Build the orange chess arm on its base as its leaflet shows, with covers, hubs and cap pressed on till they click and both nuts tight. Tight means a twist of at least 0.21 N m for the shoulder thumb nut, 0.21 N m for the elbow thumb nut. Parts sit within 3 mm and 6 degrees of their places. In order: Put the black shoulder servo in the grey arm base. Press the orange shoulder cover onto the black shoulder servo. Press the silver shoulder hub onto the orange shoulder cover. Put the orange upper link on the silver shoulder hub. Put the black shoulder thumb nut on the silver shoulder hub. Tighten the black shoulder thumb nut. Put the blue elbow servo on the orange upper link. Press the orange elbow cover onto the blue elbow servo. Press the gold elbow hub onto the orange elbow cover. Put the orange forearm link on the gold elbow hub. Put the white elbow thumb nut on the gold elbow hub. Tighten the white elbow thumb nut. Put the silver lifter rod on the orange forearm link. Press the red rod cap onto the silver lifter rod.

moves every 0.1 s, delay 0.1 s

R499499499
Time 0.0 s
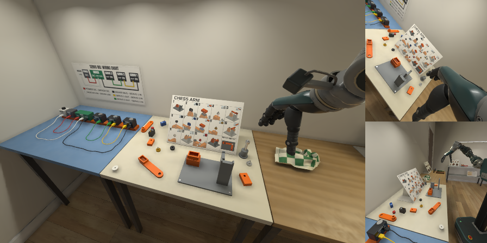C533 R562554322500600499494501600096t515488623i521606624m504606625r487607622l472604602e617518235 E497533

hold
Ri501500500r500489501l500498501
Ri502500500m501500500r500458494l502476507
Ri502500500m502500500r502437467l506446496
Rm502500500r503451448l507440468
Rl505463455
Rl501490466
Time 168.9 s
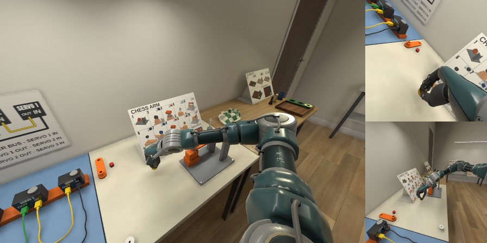C533 R469624358496600502418496557004t514537624i523554626m506559624r490543556l478542551e571559330 E456533

R540480545499491496500
R542480542499491496500
R544479539499491497500
R548479534499491497500
R551478529499491496500
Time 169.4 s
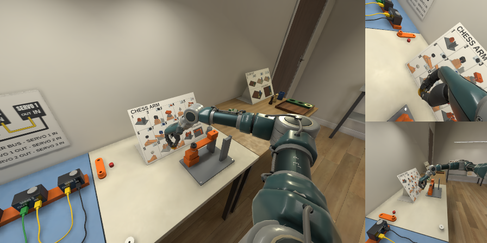C533 R494613383502600499409503541004t514537624i523554626m506559624r490543556l478542551e579557324 E456533

R553478522499491496500
R555477517498490496500
R557477512498491496500
R557477509498491496500
R553479506498492496500
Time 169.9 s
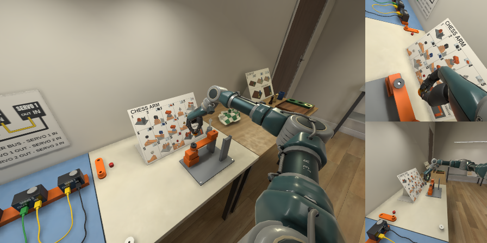C533 R523602394508600497404509525004t514537624i523554626m506559624r490543556l478542551e583557321 E456533

R547482505498493497500
R533488503499495498500
R519495501499496498500
R508499499
hold
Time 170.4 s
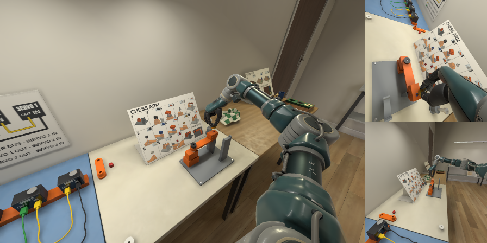C533 R540595396512599495402512515004t514537624i523554626m506559624r490543556l478542551e583556321 E456533

hold
hold
hold
R500503498
R499506498
R499508497
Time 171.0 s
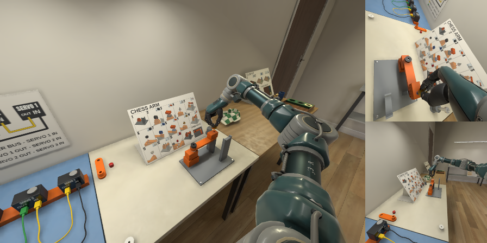C533 R541597396513599495402513515004t514537624i523554626m506559624r490543556l478542551e583556321 E456533

R499508497
R500506497
R500504498
R500502499
R500501499
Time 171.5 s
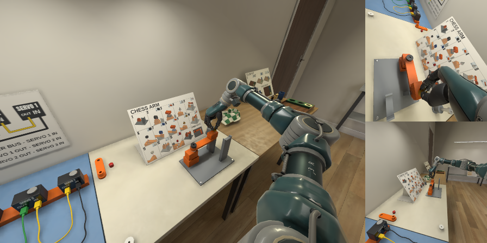C533 R541600396513599495402513515004t514537624i523554626m506559624r490543556l478542551e583557321 E456533

R501501498
R503501498
R504501498
R504501498
R504502498501500503500
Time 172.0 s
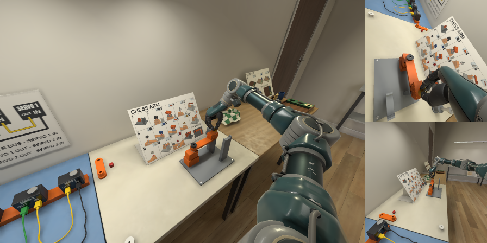C533 R542601396513599495402513515004t514537624i524554626m506559624r490543556l478542551e584557321 E456533

R503501498501500508500
R504501497502500512500
R503501498502501513500
R501500498502500509500
R500500498501500504500
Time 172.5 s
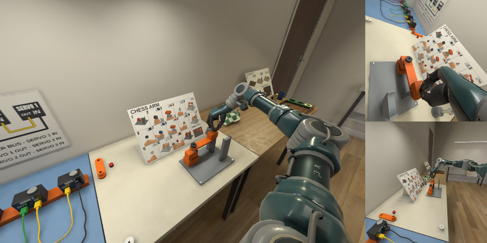C533 R543601396496600498401496515004t514537624i523554626m506559624r490543556l478542551e587557318 E456533

hold
hold
R499501498500500501500
R500503498500500502500m500495498
R501508498
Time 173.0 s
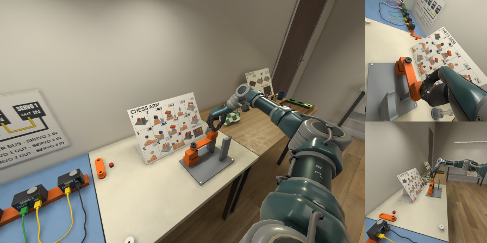C533 R543602396493600498401493515004t514537624i523554625m506559624r490543556l478542551e588557317 E456533

R500512499
R500512499
hold
R500506499
R500502499
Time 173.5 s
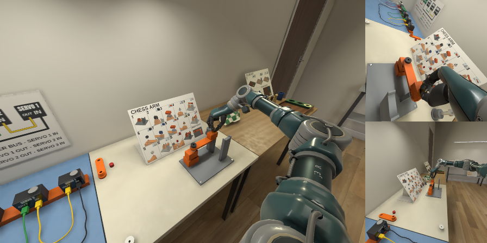C533 R543602396491600499402492515004t514537624i523554625m506559624r490543556l478542551e588558318 E456533

R500501499
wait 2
Rt501508498i499496499m500497499
R499500499t501500500i500499500m500499500
Rt500499500i500501500m500501500
Rt500498500i500502500m500502500
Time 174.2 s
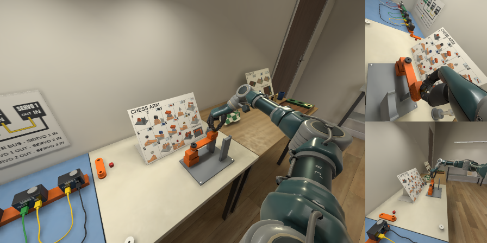C533 R543602396492600498401492515006t514536625i524554626m506559625r490543556l478542551e588557317 E456533

R500499498t500498500i500503500m500503500
R500497498t500497500i500504500m500503500
R500492499t501490500i500513500m500508500r500498504l500499503
R500487499t501486500i500517500m500513501
R499480498t501484500i500518500m500517501r500498507l501498506
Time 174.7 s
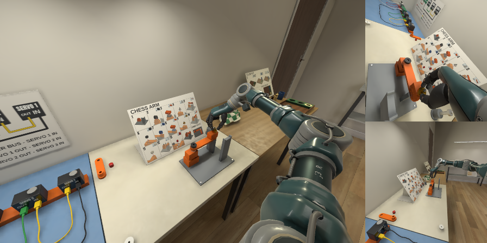C533 R543600396492600498401493515021t514529624i524563626m506566625r490542558l478541552e588557317 E456533

R499475498t501484500i500517500m500518500l500499503
R499478498m500511500r500500504l500500503
R500484498m500504500r500500502l500500502
R500492498m500499500r500500502
Rt500499500l501499502
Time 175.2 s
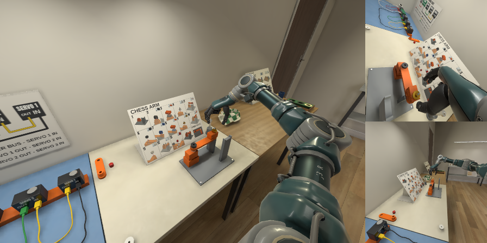C533 R543590395492600498401493515059t515511624i524584626m506585626r490541564l478540558e587557317 E456533

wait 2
B500500501
B503499510
B507498527
B512498546
B515497558
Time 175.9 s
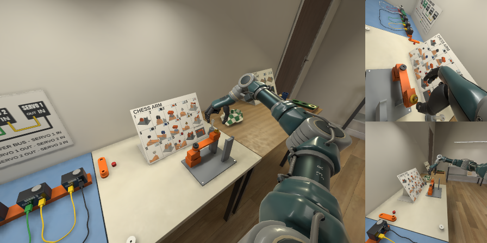C533 R543590396492600498401492515059t515510624i524584626m506584625r490541566l479539559e586557318 E456533

B517497562
R499499499 B516497558
B513498547
B508499530
hold
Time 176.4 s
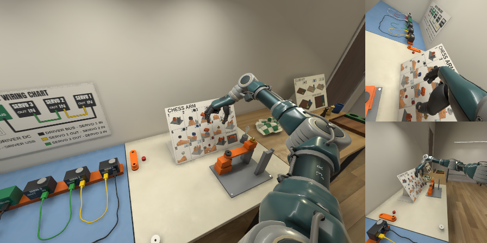C533 R543590395493600498401493515059t515510624i524584626m506584625r490541566l479539559e587557317 E456533

hold
hold
hold
hold
hold
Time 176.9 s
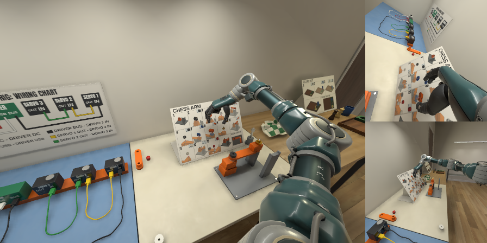C533 R543590395492600498401493515059t515510624i524584626m506584625r490541566l479539559e586557318 E456533

hold
hold
R492500493500499500500
R481502488500498500500
R468504480501496499500
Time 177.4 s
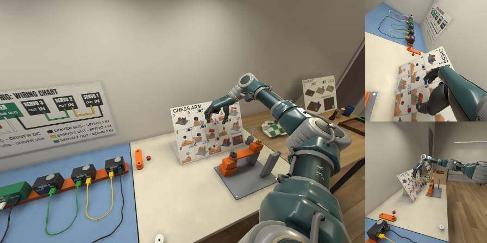C533 R540591394492600498401493514059t515510624i524584626m506584625r490541566l479539559e587557317 E456533

R457506473501494499500
R449508468501493500500
R444508467501492500500
R441509469500492500500
R439508474500492500500
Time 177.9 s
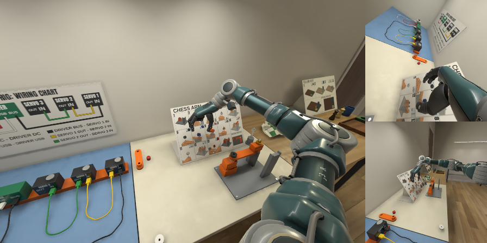C533 R516594380494600499400494502059t515510624i524584626m506584625r490541566l479539559e587557318 E456533

R438509481501492499500
R436508487501492499500
R435509495501492500500e460500530
R435508502501493500500
R436507509501493500500
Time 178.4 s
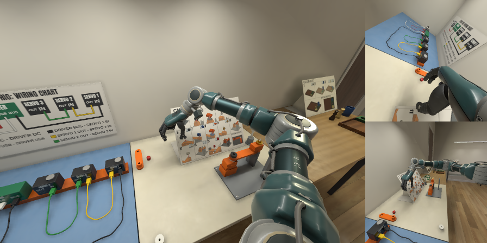C533 R486599373496600499401496489059t515510624i524584626m506584625r490541566l479539559e574558328 E456533

R437508513501492499500e439501526
R439511516501492499500e433501522
R441515516501493499500e432504515
R448528513501493499500e434511509
R457540511501492500500
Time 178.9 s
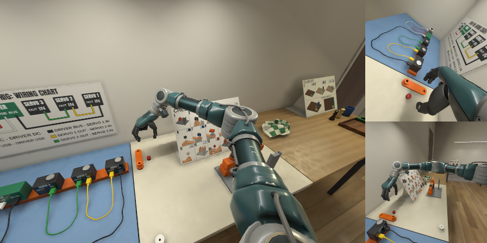C533 R454605381498600498403498476059t515510624i524584626m506584625r490541566l479539559e541558340 E456533

R472550507501493500500
R486550503501495500500
R496540501
R500526499501499500500
R501512498
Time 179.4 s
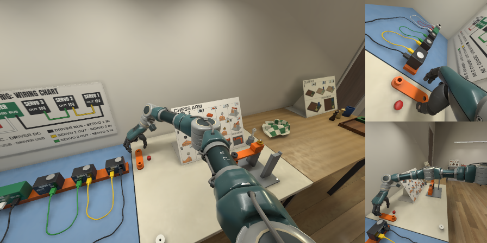C533 R440628384499600498406499466059t515510624i524584626m506584625r490541566l479539559e520569339 E456533

hold
hold
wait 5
R501499498
hold
hold
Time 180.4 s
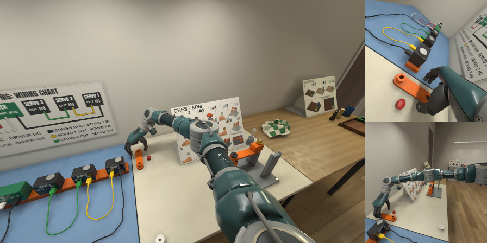C533 R440631384499600499406499465059t515510624i524584626m506584625r490541566l479539559e519571339 E456533

hold
R499505498t500505500i500495500m500495500
R499512498501500500500
R499516498t500505500i500495500m500495500
R499516498t500504500i500495500m500495500
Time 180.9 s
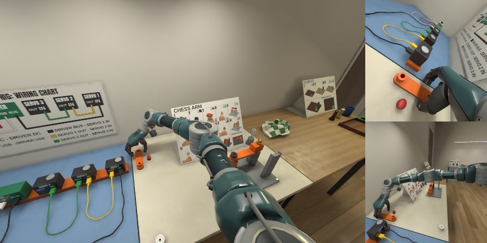C533 R440635384499600500406499466051t515514625i524579626m506580626r490541566l479539559e518572339 E456533

R499511497t500504500i500495500m500495500
R500507497t500504500i500495500m501495500
Rt500504500i500494500m501495500
Rt500504500i500494500m500495500
Rt500504500i500494500m500494500
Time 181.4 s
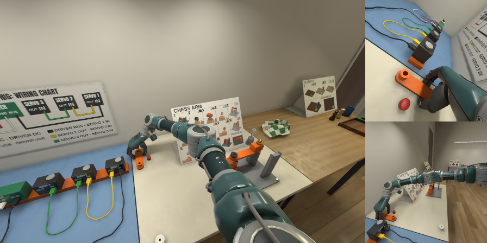C533 R440640384499600500406499465036t515520625i524570626m507571626r490541566l479539559e517575338 E456533

Rt500505500i500494500m500494500
Rt499500500i500499500m500497500
Rt500509498i499495498m500497498
Rt501519496i499491498m499493497r500500497l500500498
Rt502526493i499488497m499490496l501500497
Rt502524493r500500497
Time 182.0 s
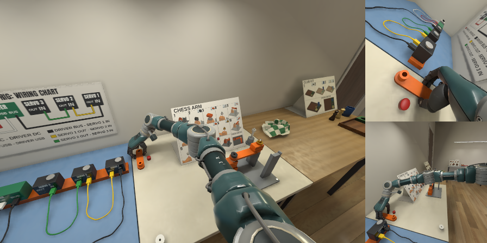C533 R440640384499600500406499465032t515521624i524568625m506568625r490541565l479539559e517575338 E456533

Rt503524493i498487496m500488496r500500497l501501497
hold
Rr500500497l500500498
Rr499500497l500500498e495497501
Re495494501
Rm499489496r500501498l500501498e494490502
